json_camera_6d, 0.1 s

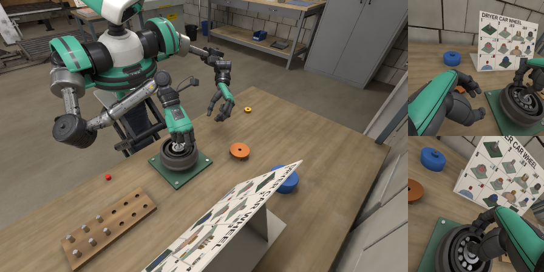R -64 22 707, 0 74 67, 49 59 -64, 18, tips 15 29 124, 24 61 125, 6 62 125, -10 42 57, -22 41 52. L 38 -80 793, -54 84 7, -69 -49 53, 28, tips 15 -25 124, 24 -68 125, 6 -68 125, -10 -41 66, -22 -40 60. Base. Camera 1471, 0 -74 -68
{"right": {"position": [-0.064, 0.022, 0.707], "rotation": [0.873, -0.330, 0.359, 0.487, 0.589, -0.645], "gripper": 0.018, "thumb": [0.015, 0.029, 0.124], "index": [0.024, 0.061, 0.125], "middle": [0.006, 0.062, 0.125], "ring": [-0.010, 0.042, 0.057], "little": [-0.022, 0.041, 0.052]}, "left": {"position": [0.038, -0.080, 0.793], "rotation": [-0.481, -0.233, -0.845, -0.694, -0.488, 0.529], "gripper": 0.028, "thumb": [0.015, -0.025, 0.124], "index": [0.024, -0.068, 0.125], "middle": [0.006, -0.068, 0.125], "ring": [-0.010, -0.041, 0.066], "little": [-0.022, -0.040, 0.060]}, "base": [0.000, 0.000, 0.000]}

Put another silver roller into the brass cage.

{"right": {"position": [-0.069, 0.006, 0.685], "rotation": [0.873, -0.329, 0.359, 0.487, 0.590, -0.644], "gripper": 0.028, "thumb": [0.015, 0.025, 0.124], "index": [0.024, 0.068, 0.125], "middle": [0.006, 0.069, 0.125], "ring": [-0.010, 0.041, 0.063], "little": [-0.022, 0.040, 0.055]}, "left": {"position": [0.038, -0.080, 0.793], "rotation": [-0.481, -0.233, -0.845, -0.694, -0.488, 0.529], "gripper": 0.028, "thumb": [0.015, -0.025, 0.124], "index": [0.024, -0.068, 0.125], "middle": [0.006, -0.067, 0.125], "ring": [-0.010, -0.040, 0.065], "little": [-0.022, -0.040, 0.060]}, "base": [0.000, 0.000, 0.000]}
